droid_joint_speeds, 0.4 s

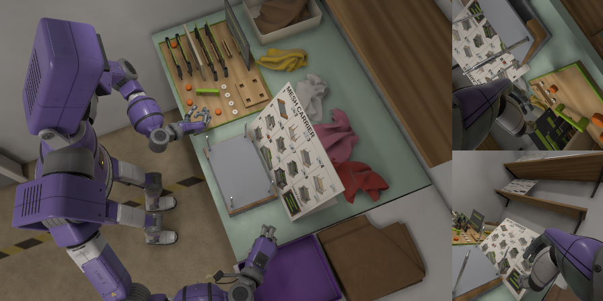R joints 43 52 -25 76 120 -58 -62, 516 -260 235, 14 53 -84, 60 63 50, 34, tips 15 23 124, 24 71 125, 6 71 125, -10 40 66. L joints 21 35 -63 118 -48 -101 -2, 338 243 137, 26 94 -21, -90 32 31, 19, tips 14 -30 124, 24 -64 125, 6 -64 125, -10 -40 66. Torso joints 504. Base. Camera 454 -413 1414, -2 35 -94, 100 -8 -5

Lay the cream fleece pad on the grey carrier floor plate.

[0.00, 0.00, 0.00, 0.00, 0.00, 0.00, 0.00, 0.65, 0.000, 0.000, 0.000, 0.000, 0.000, 0.000, 0.000, 0.000, 0.000, 0.000, 0.000, 0.000, 0.00, 0.04, 0.93, 0.05, 0.67, -0.03, 0.63, 0.80, 0.000, 0.000, 0.000, 0.000, 0.000, 0.000, 0.000, 0.000, 0.000, 0.000, 0.000, 0.000, 0.000, 0.000, 0.000, 0.000]
